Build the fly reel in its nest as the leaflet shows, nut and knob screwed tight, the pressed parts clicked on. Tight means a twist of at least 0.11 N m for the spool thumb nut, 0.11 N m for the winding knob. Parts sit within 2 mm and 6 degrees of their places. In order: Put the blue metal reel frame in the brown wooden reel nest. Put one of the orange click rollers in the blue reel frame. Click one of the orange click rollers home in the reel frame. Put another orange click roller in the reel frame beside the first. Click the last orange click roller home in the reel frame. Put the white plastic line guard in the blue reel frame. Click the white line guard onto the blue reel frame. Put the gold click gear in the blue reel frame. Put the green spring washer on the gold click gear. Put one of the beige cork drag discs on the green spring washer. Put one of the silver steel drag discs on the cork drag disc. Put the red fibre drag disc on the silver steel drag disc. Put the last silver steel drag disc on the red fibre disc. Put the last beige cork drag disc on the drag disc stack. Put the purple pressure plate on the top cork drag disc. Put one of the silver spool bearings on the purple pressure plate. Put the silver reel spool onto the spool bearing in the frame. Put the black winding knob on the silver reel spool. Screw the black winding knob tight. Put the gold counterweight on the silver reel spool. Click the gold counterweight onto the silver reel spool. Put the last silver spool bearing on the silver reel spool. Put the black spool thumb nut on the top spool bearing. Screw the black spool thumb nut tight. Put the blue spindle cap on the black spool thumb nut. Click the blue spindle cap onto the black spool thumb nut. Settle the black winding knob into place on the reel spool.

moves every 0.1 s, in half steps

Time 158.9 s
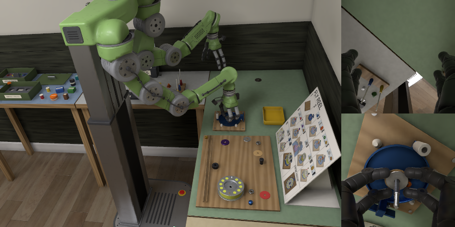C536 R543752585500600500467500594021t519481630i518518630m482516630r482482631e478692542 L532713668500600500554500416126t518574647i518426647m482426647r482574647e473674624

Rm500503500
Rr500497500
Ri500501500m500501500
Rm500502500r500500501
Rr500501500
hold
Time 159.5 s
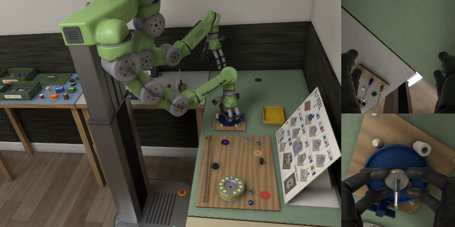C536 R543752585500600500467500594024t519479630i518519631m482519631r482479631e478692542 L532713668500600500554500416126t518574647i518426647m482426647r482574647e473674624

hold
R499478496
R500454494
R501428483
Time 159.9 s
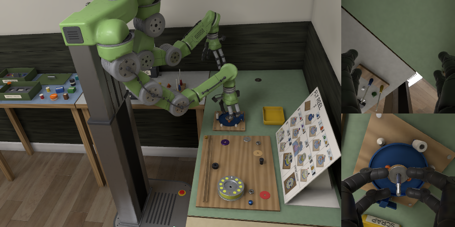C536 R543746584500600500467500594024t519479630i518519631m482520631r482480631e478692542 L533713668500600500554500416126t518574647i518426647m482426647r482574647e473674624

R501420466t499498501i500503500m500503500r500498500
R506434435t499493501i500508500m500508500r500493500
R509460406499502503500i500507500m500507500
R512488391499502503500t500496500
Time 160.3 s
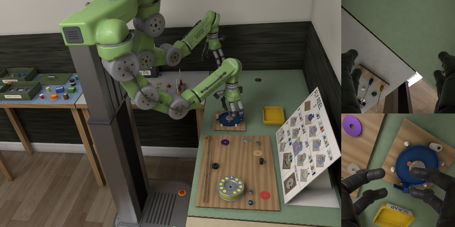C536 R545734569500600501468499595037t518473631i518526631m482526631r482474631e478692536 L532713668500600500554500416126t518574647i518426647m482426647r482574647e473674624

R515506387
R513514386498502501500
R513514388
R512514389498502501500
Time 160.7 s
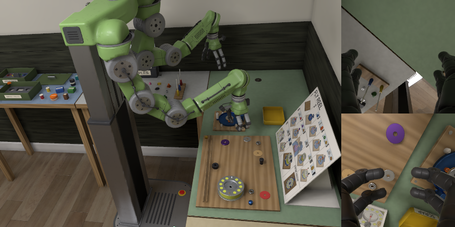C536 R548737546500600501469499595038t518473631i518527631m482527631r482473631e476695526 L533713668500600500554500416126t518574647i518426647m482426647r482574647e474674624

R512516389
R513514388500502500500
R513514386
R512514389497502499500
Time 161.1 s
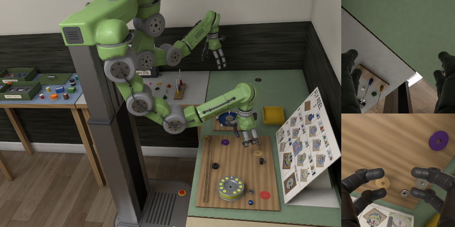C536 R551740522500600501470499595038t518473631i518527631m482527631r482473631e476696518 L532713668500600500554500416126t518574647i518426647m482426647r482574647e473674624

R512516389497502499500
R512514389
R513512388497502499500
R513514388497504499500
